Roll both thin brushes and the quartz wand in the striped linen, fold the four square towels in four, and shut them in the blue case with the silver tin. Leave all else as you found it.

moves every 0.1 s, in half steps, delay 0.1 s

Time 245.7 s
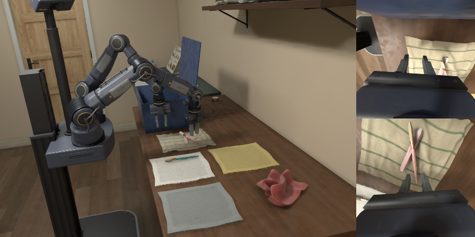C520 R510664646493599510579499562026e455563611 L466659673500600500599500512036e418539686

R498502500
R498508500500500500503
R498514500
R498518500
R497524503
R497530503500500500495
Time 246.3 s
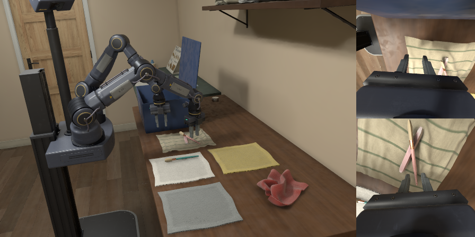C520 R510668646493599510579500562029e455565611 L466659673500600500599500512036e418539686

R497528503
R498522500
R498516500500500500504
R498510500
R498504500
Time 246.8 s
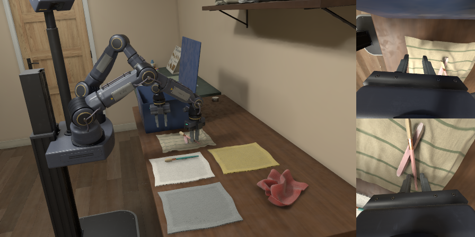C520 R510674646492599510579500562023e457570612 L466659673500600500599500512036e418539686

hold
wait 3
R498498500500500500496
hold
hold
hold
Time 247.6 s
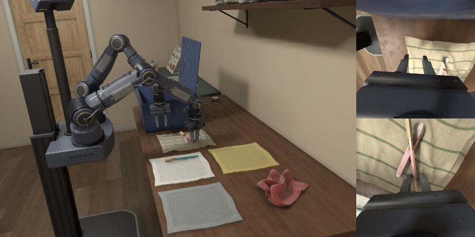C520 R510675647492599510579500562023e457570612 L466659673500600500599500512036e418539686

R498498499500500500496
hold
R498498500500500500496
hold
R498500500500500498497
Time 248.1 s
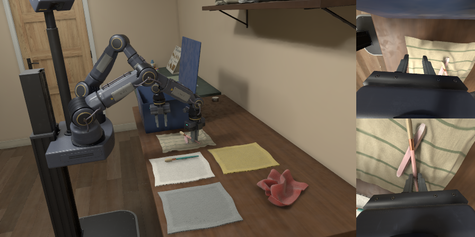C520 R510674646492599510579500562011e457570612 L466659673500600500599500512036e418539686

hold
hold
hold
R498498499500500500497
hold
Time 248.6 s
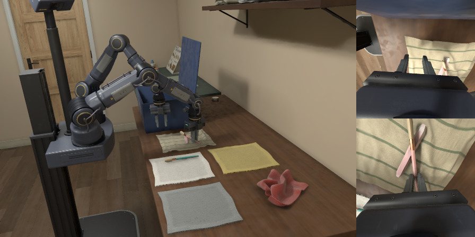C520 R510675647493599510579500562010e457570612 L466659673500600500599500512036e418539686

hold
hold
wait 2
R498488500
R500476498
R500462492498502500500
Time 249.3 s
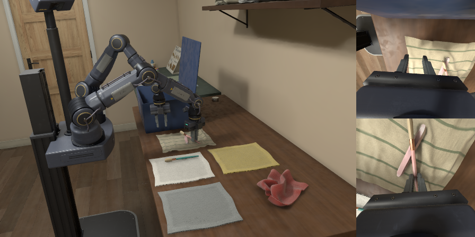C520 R510673646493599510579500562010e457569612 L466659673500600500599500512036e418539686

R502454485498504500500
R507450469495512497500
R511452456493520496500
R514460449493524496500
R515470445491524496500
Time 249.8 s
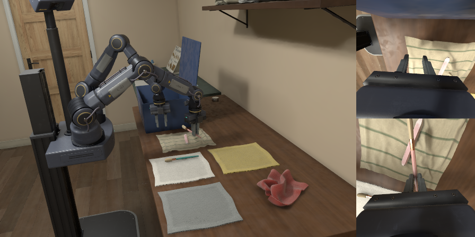C520 R512662639495600506585501553010e454562609 L465659673500600500599500512036e418539686

R514478441491524496500
R513482437493524496500
R515486428495526497500
R515490428495524497500e501494481
R512494433498522499500e502498483
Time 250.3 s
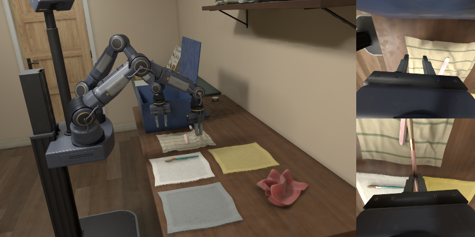C520 R516657622499600501595501533010e452557604 L465659673500600500599500512036e418539686

R509496446500516500500
R506498457500512500500
R503498470500508500500
R500498485
R499498494498502500500
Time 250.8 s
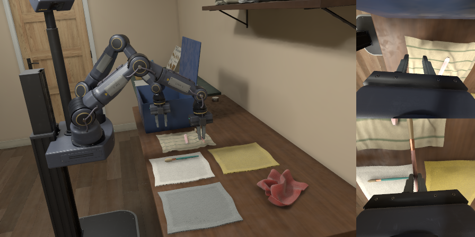C520 R518657610499600500598501521010e453556600 L466659673500600500599500512036e418539686

R498498500
hold
L500500500
L505500497500502500500
L514500490
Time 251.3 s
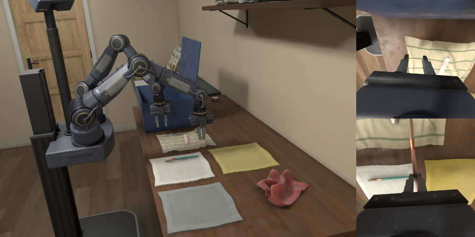C520 R518657610499600499598501521010e453556600 L466659673500600500599500512036e418539686

L525500485500502500500
L534500481500502500500
L544500477500504498500
L553500472500506498500
L556500469
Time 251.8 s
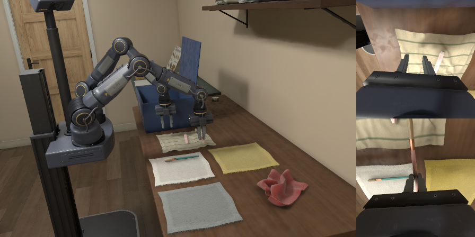C520 R518657610499600499598501521010e453556600 L475660668500600500600500509036e422543683

L558500469500504500500
L556500469500504500500
L557502471500504500500
L555508472500504498500
L553516472500504498500
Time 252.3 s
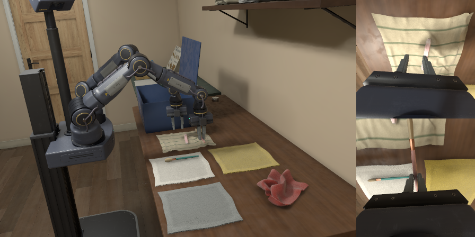C520 R518657610499600499598501521010e453556600 L490660660499600500600500506036e430552678

L542532479
L532546488
L517550496
L508544498
L502534500500502498500
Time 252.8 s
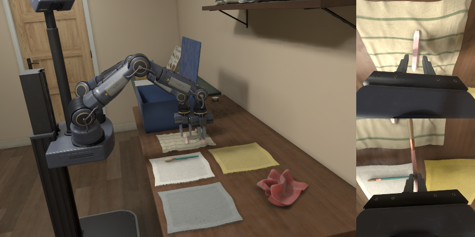C520 R518657610499600500598501521010e453556600 L499671655500600500600500504036e437566674

L500522500
L498512500
hold
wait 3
L498498500500500500496
hold
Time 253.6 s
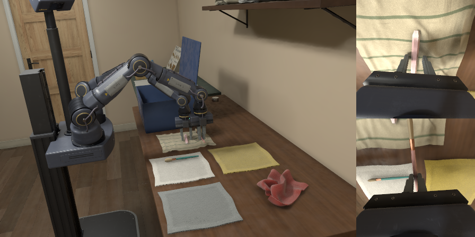C520 R518657610499600500598501521010e453556600 L500675655500600500600500503036e439569673

hold
L496498501500500500496
hold
L498498500500500500496
hold
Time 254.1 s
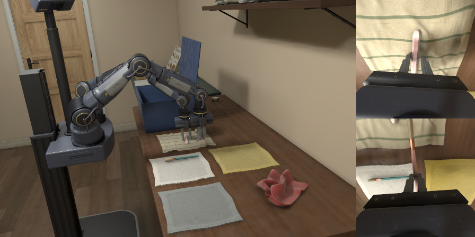C520 R518657610499600500598501521010e453556600 L500675655500600500600500503028e439569673

L499498502500500500496
hold
L498498500500500500496
hold
L498498500500500500496
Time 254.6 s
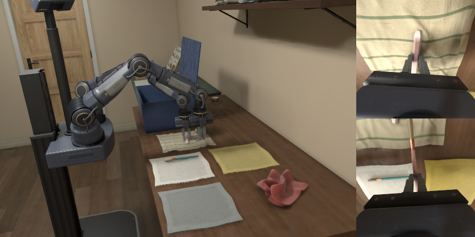C520 R518657610499600500598501521010e453556600 L500675655500600500600500503018e439569673

hold
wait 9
L498494500
L498488500
L500480502500498498500
L503476503
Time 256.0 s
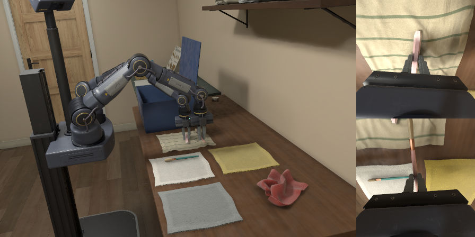C520 R518657610499600500598501521010e453556600 L500674655500600500600500503017e439569673

L511474503498496500500
L519478503498492500500
L526484506500488500500
L528492505500488500500
L530498505500488498500
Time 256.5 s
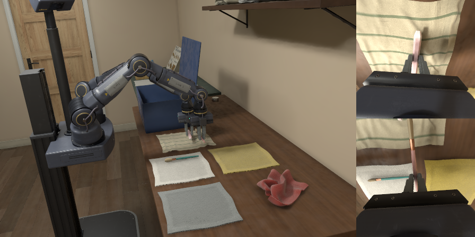C520 R518657610499600500598501521010e453556600 L505669656500600500599500510017e439569674

L530500505500488498500
L528508505500488500500
L524516504500490500500
L516522504
L507520502
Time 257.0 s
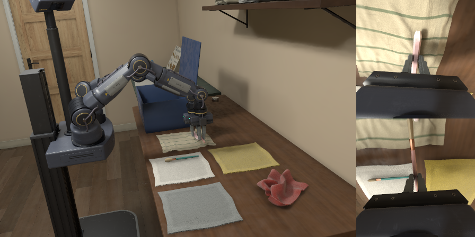C520 R518657610499600500598501521010e453556600 L512671657500600500598500520017e442579673

L500518502
L500512500
hold
hold
hold
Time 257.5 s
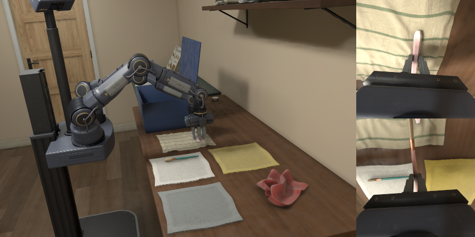C520 R518657610499600500598501521010e453556600 L513675657500600500598500520017e443583673

hold
hold
L497498503
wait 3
L496498501500498500515
L496498501500498500511
hold
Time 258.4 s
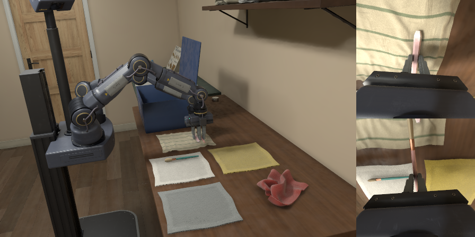C520 R518657610499600500598501521010e453556600 L513675657500600500598500521017e443583673

hold
hold
hold
L498498500
hold
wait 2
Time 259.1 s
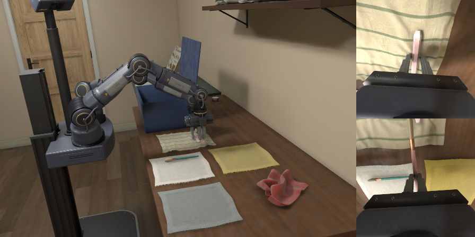C520 R518657610499600500598501521010e453556600 L513675657500600500598500521028e443583673

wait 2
L498484500
L497470503500502500500
L492454508
L484446517500500500503
L470438535
L453442551500500500496e473418540
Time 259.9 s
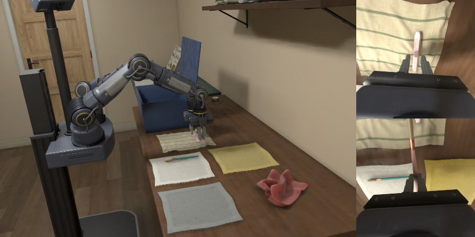C520 R518657610499600500598501521010e453556600 L512667659500600500598500520028e441576674

L442448562500502500496e465416548
L435454562e461422543
L423464553500500502497e456426536
R498498500501500498500 L415474540
L422484528
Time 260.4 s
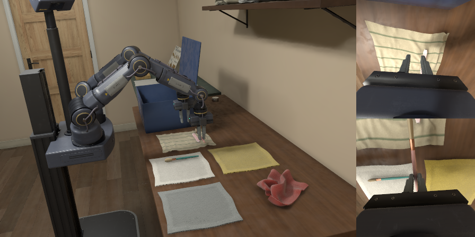C520 R518657610499600500598501521010e453556600 L497654673501600499598500520027e431553685

L433488521
L448492515
L462494512
L479496505
hold
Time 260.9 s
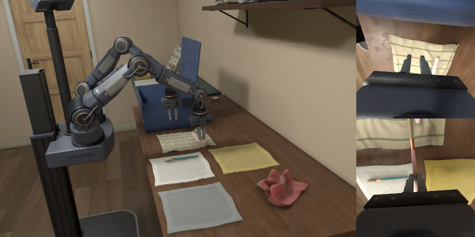C520 R518657610500600500598500521010e453556599 L482652679500600500598500520023e422542689

hold
hold
hold
R496500507
R494500516
R490502527
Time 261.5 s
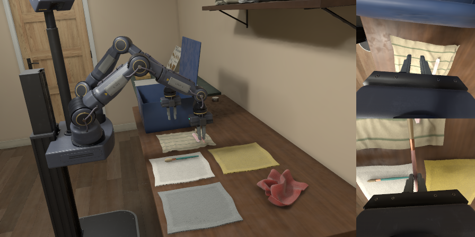C520 R518657611500600500598500521010e453556600 L481651679500600500598500520023e422542689

R488504534
R484506543
R482508552
R483508554
R483508554
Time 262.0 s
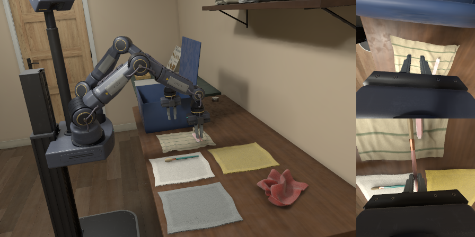C520 R516658620500600500598500521010e452556605 L481651679500600500598500520023e422542689

R481508554
R481510554
R481512556
R485514553
R484518551
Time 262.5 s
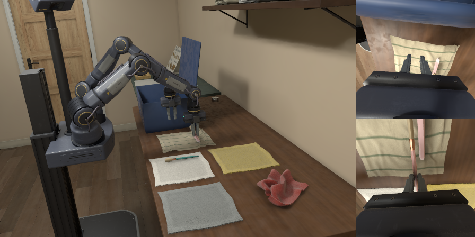C520 R511661635500600500598500521010e451558613 L481651679500600500598500520023e422542689

R486522549500500500500
R486530543
R489538536
R492538525e505532528
R495534514
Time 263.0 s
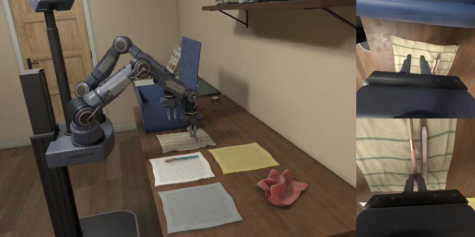C520 R508669647500600500598500520010e451563620 L481651679500600500598500520023e422542689

R497528505
R498520499
R498510499
hold
hold
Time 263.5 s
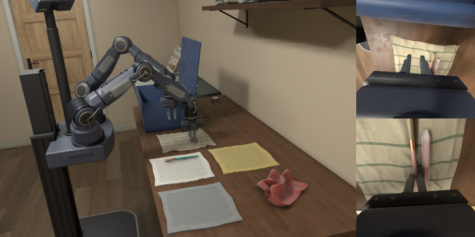C520 R508676649500600500598500520010e452568623 L481651679500600500598500520023e422542689

hold
R498498499500500500506
hold
hold
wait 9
R500486500
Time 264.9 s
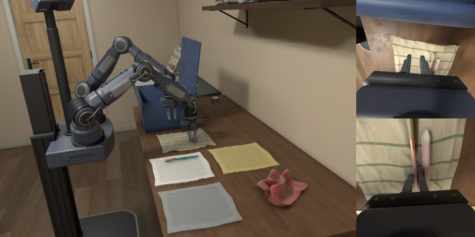C520 R508676649500600500598500520016e452568623 L481651679500600500598500520023e422542689

R500470500
R499452494500506500500
R495446487500512500505
R494454475500522500500
R493470463500530500504
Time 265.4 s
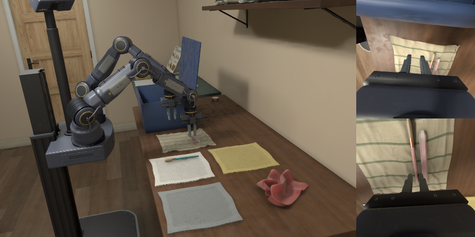C520 R508666647500600500599500515016e450562621 L481651679500600500598500520023e422542689

R491480457500534500500
R490484459500534500500
R492484459498534500500
R492484459500534500503
R492486459500534500500
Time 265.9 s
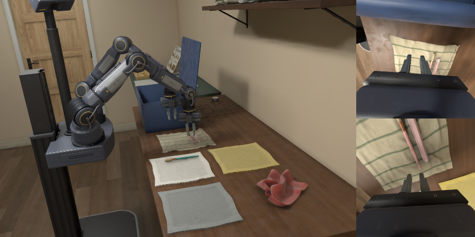C520 R506661636500600500599500484020e447555617 L481651679500600500598500520023e422542689

R490486459500536500504
R490486459498534500500
R490484461500534500500
R492486459500536500500
R490490459500534500500e493488496
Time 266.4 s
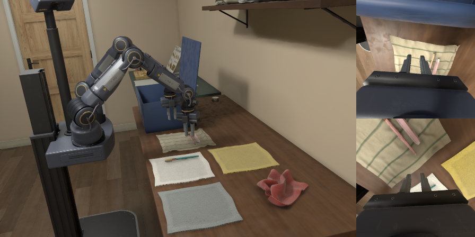C520 R504658626500600500589500454024e444550613 L481651679500600500598500520023e422542689

R487496458500534500505
R485502458500534500500
R485506456498534500500
R483506459498534500500
R483506459500534500500
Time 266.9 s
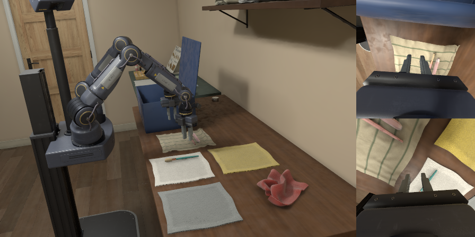C520 R501658615500600500570500428029e442547611 L481651679500600500598500520023e422542689

R483506459500534500500
R483506459500534500503
R483506459500536500500
R483506459500534500500
R483506459500534500496
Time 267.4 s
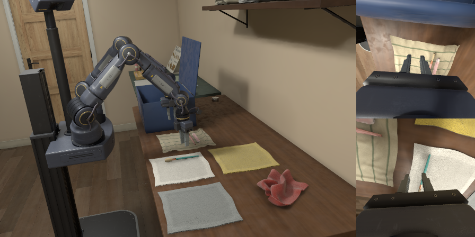C520 R497660604500600500544500410032e442545609 L481651679500600500598500520023e422542689

R487504464500530500500
R488504468500526500500
R490502478500518500506
R492502485500512500500
hold
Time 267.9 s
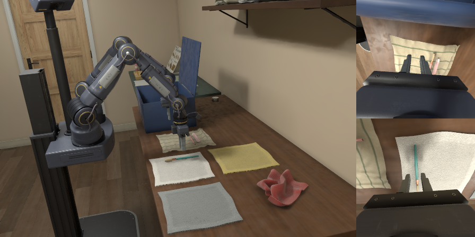C520 R494661596500600500522500402028e442544606 L481651679500600500598500520023e422542689

hold
hold
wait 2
R498500499 L507500504
R498504499 L518500506
R496508499 L529500509
